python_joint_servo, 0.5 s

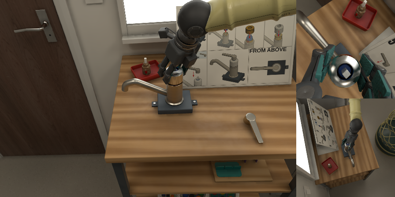R joints 125 27 58 98 100 58 52, 838 -36 982, 39 9 -92, 24 -97 1, 56. Torso joints 505. Camera 272 209 1450, 70 -19 -69, -33 -94 -7
arm.servo_j([2.184, 0.478, 1.011, 1.714, 1.748, 1.010, 0.908])
arm.gripper.move(0.056)
torso.move(0.505)

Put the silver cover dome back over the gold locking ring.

arm.servo_j([2.176, 0.477, 1.005, 1.718, 1.737, 0.999, 0.917])
arm.gripper.move(0.046)
